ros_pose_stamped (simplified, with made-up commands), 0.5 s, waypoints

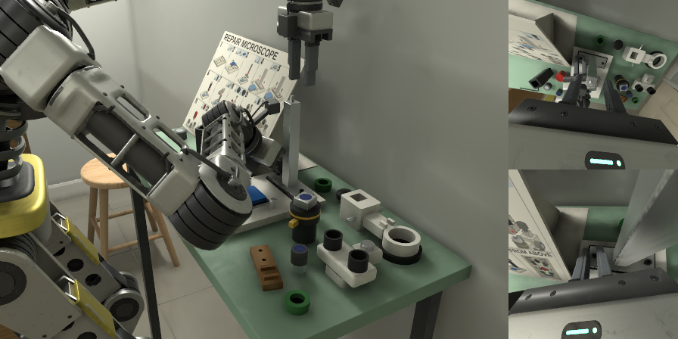R 480 -48 44, 67 26 -70, 38 -93 2, 14. L 505 -91 251, 0 0 -100, 8 -100 0, 40. Base. Camera 78 -847 484, 36 82 -44, 92 -40 -1
right_pose: {position: {x: 0.4802, y: -0.0477, z: 0.0443}, orientation: {x: -0.903, y: -0.180, z: -0.384, w: 0.066}}
right_gripper: {position: 0.0138}
left_pose: {position: {x: 0.5053, y: -0.0909, z: 0.2507}, orientation: {x: 0.999, y: 0.042, z: -0.001, w: 0.000}}
left_gripper: {position: 0.0399}
base: {forward: 0.0000, left: 0.0000, turn_left: 0.000}

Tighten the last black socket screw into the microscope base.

right_pose: {position: {x: 0.4800, y: -0.0480, z: 0.0446}, orientation: {x: -0.896, y: -0.215, z: -0.381, w: 0.081}}
left_pose: {position: {x: 0.5052, y: -0.0911, z: 0.2508}, orientation: {x: 0.999, y: 0.042, z: -0.001, w: 0.000}}
base: {forward: -0.0002, left: 0.0000, turn_left: 0.000}
